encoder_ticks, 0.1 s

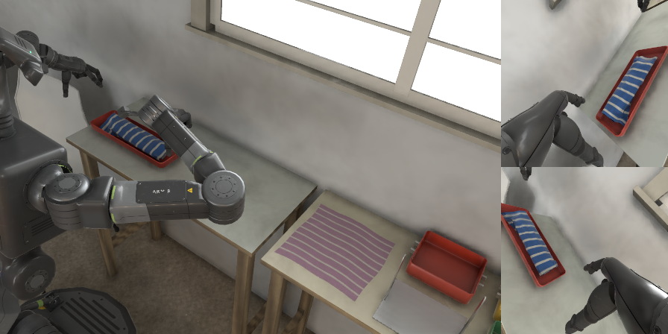R joints 101 54 -76 130 61 -74 52, 476 -132 943, 19 0 -98, 89 43 17, 96, tips 15 -12 123, 24 104 125, 7 106 126, -10 40 66, -21 39 59. L joints 60 73 -30 124 75 -70 16, 481 292 943, 19 0 -98, -88 45 -17, 96, tips 15 12 123, 24 -105 124, 6 -106 125, -10 -41 66, -21 -40 59. Torso joints 178. Base. Camera -317 -907 1757, 65 41 -64, 58 -81 7
3201,2661,1179,3529,2742,1203,2640,96,15,-12,123,24,104,125,7,106,126,-10,40,66,-21,39,59,2734,2883,1706,3456,2901,1248,2230,96,15,12,123,24,-105,124,6,-106,125,-10,-41,66,-21,-40,59,178,0,0,2048

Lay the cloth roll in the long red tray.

3205,2699,1193,3540,2776,1229,2582,96,15,-12,123,24,106,125,7,105,125,-10,40,66,-21,39,59,2726,2911,1722,3459,2944,1270,2182,96,15,13,123,24,-106,124,6,-106,125,-10,-41,66,-21,-40,59,178,0,0,2048
